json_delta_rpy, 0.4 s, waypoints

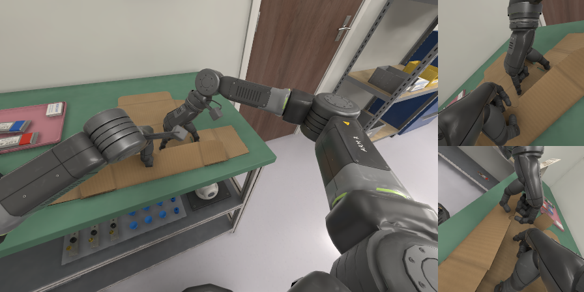R 548 -181 13, 1 -2 -100, 19 98 -1, 70, tips 15 -10 123, 15 106 123, 6 44 74, -10 40 66, -22 39 59. L 514 -82 38, 5 -2 -100, -95 31 -6, 9, tips 17 -30 107, 18 -64 108, 7 -44 74, -10 -40 66, -21 -39 59. Base. Head -32 38. Camera 147 -46 442, 56 -41 -72, -52 -85 9

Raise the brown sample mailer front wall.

{"right": {"position": {"x": -2.1, "y": -1.0, "z": -12.3}, "rotation": {"roll": -1.2, "pitch": 0.9, "yaw": 0.3}, "grip": 0.70, "thumb": {"thumb_x": 0.7, "thumb_y": 2.3, "thumb_z": 0.9}, "index": {"index_x": 1.9, "index_y": 2.0, "index_z": -1.1}, "middle": {"middle_x": 0.0, "middle_y": 0.0, "middle_z": 0.1}, "ring": {"ring_x": -0.1, "ring_y": 0.7, "ring_z": -0.5}, "little": {"little_x": 0.3, "little_y": 0.3, "little_z": -0.5}}, "left": {"position": {"x": -5.6, "y": 1.3, "z": 2.8}, "rotation": {"roll": 0.4, "pitch": 1.6, "yaw": -1.0}, "grip": 0.19, "thumb": {"thumb_x": -1.0, "thumb_y": 7.8, "thumb_z": 0.9}, "index": {"index_x": -1.0, "index_y": -7.0, "index_z": 0.0}, "middle": {"middle_x": 0.0, "middle_y": -0.2, "middle_z": -0.7}, "ring": {"ring_x": -0.1, "ring_y": -0.1, "ring_z": -0.3}, "little": {"little_x": -0.1, "little_y": -0.4, "little_z": -0.5}}, "base": {"forward": 0.1, "left": 0.2, "turn_left": 0.0}}
